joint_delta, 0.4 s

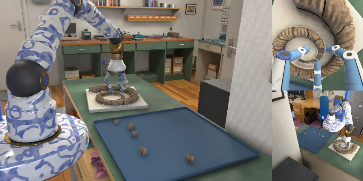R joints -56 44 -20 80 17 57 34, 472 395 59, 0 0 -100, 100 -4 0, 46, tips 0 -31 147, 27 16 147, -27 16 147. Torso joints 530. Base. Camera 78 -716 441, 39 86 -32, 91 -41 2

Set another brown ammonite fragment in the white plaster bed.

R499489498493495518503499t500500500i500500500m500500500 B500500500
